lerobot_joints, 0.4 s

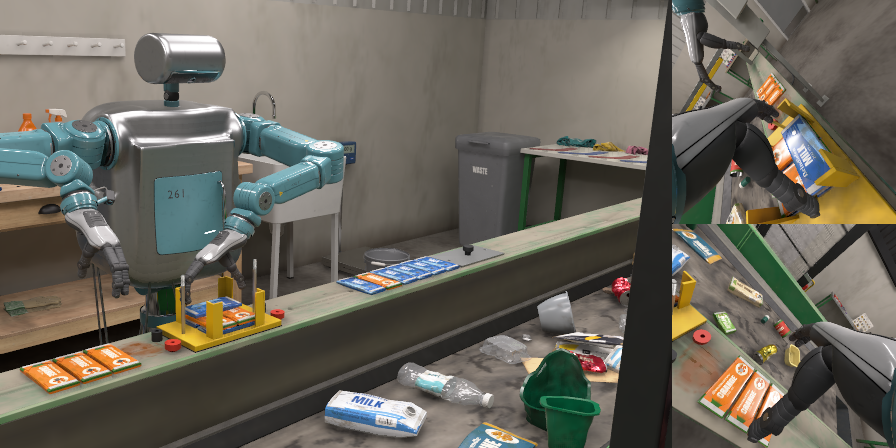R joints 72 90 -68 126 -119 62 -138, 433 -405 154, 2 -9 -100, 100 0 2, 96, tips 15 -26 115, 21 120 115, 4 120 117. L joints 89 5 -99 88 84 -42 -8, 413 -138 72, 9 -2 -100, 1 100 -2, 96, tips 15 26 115, 21 -119 115, 4 -120 117. Torso joints 355. Base. Camera 1644 -1040 593, -68 70 -23, 71 70 3
{"right_j1.pos": 71.7, "right_j2.pos": 90.0, "right_j3.pos": -67.9, "right_j4.pos": 125.7, "right_j5.pos": -119.2, "right_j6.pos": 61.6, "right_j7.pos": -138.3, "right_grip.pos": 100, "right_thumb_x.pos": 15.4, "right_thumb_y.pos": -26.4, "right_thumb_z.pos": 115.2, "right_index_x.pos": 21.4, "right_index_y.pos": 119.8, "right_index_z.pos": 115.2, "right_middle_x.pos": 4.1, "right_middle_y.pos": 120.3, "right_middle_z.pos": 116.7, "left_j1.pos": 88.8, "left_j2.pos": 5.1, "left_j3.pos": -98.9, "left_j4.pos": 87.9, "left_j5.pos": 83.8, "left_j6.pos": -42.1, "left_j7.pos": -8.4, "left_grip.pos": 100, "left_thumb_x.pos": 15.4, "left_thumb_y.pos": 26.0, "left_thumb_z.pos": 114.5, "left_index_x.pos": 21.4, "left_index_y.pos": -119.2, "left_index_z.pos": 115.2, "left_middle_x.pos": 3.8, "left_middle_y.pos": -120.3, "left_middle_z.pos": 116.8, "t1.pos": 355.0, "forward.pos": 0.0, "left.pos": 0.0, "turn_left.pos": 0.0}

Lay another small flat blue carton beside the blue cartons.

{"right_j1.pos": 71.6, "right_j2.pos": 90.0, "right_j3.pos": -67.9, "right_j4.pos": 125.6, "right_j5.pos": -119.2, "right_j6.pos": 61.5, "right_j7.pos": -138.3, "right_grip.pos": 100, "right_thumb_x.pos": 15.2, "right_thumb_y.pos": -26.6, "right_thumb_z.pos": 115.1, "right_index_x.pos": 21.4, "right_index_y.pos": 120.3, "right_index_z.pos": 115.0, "right_middle_x.pos": 4.1, "right_middle_y.pos": 120.0, "right_middle_z.pos": 116.2, "left_j1.pos": 85.7, "left_j2.pos": 4.5, "left_j3.pos": -100.9, "left_j4.pos": 86.1, "left_j5.pos": 81.2, "left_j6.pos": -39.6, "left_j7.pos": -8.7, "left_grip.pos": 100, "left_thumb_x.pos": 15.3, "left_thumb_y.pos": 25.9, "left_thumb_z.pos": 114.6, "left_index_x.pos": 21.3, "left_index_y.pos": -119.1, "left_index_z.pos": 115.0, "left_middle_x.pos": 3.8, "left_middle_y.pos": -119.6, "left_middle_z.pos": 116.6, "t1.pos": 355.4, "forward.pos": -0.1, "left.pos": 0.1, "turn_left.pos": 0.0}
